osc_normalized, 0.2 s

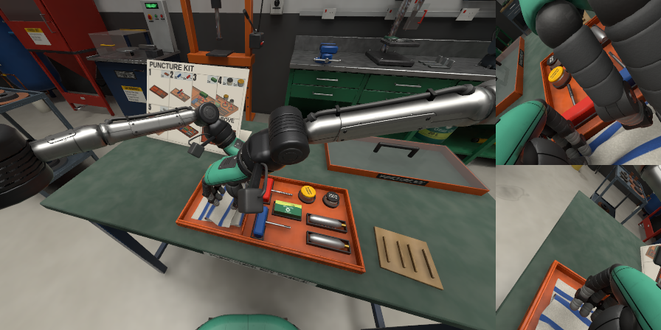R 372 51 942, 0 1 -100, 33 94 1, 26, tips 15 27 124, 21 67 125, 4 68 125, -13 68 122, -28 71 110. L 494 5 879, 0 -1 -100, 23 97 -1, 0, tips 15 -40 125, 21 -53 126, 4 -53 125, -13 -50 122, -28 -50 110. Base. Head 0 34. Camera 160 0 1263, 72 0 -69, 0 -100 0

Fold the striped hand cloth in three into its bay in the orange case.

[0.000, 0.000, 0.000, 0.000, 0.000, 0.000, 0.46, 0.000, 0.000, 0.000, 0.000, 0.000, 0.000, 0.000, 0.000, 0.000, 0.000, 0.000, 0.000, 0.000, 0.000, 0.000, 0.000, 0.004, 0.023, 0.000, 0.000, 0.000, 1.00, -0.001, -0.016, 0.002, 0.001, 0.019, -0.003, 0.000, 0.021, 0.001, 0.000, 0.009, 0.000, 0.000, 0.000, 0.000, 0.000, 0.000, 0.000, 0.000, 0.000]
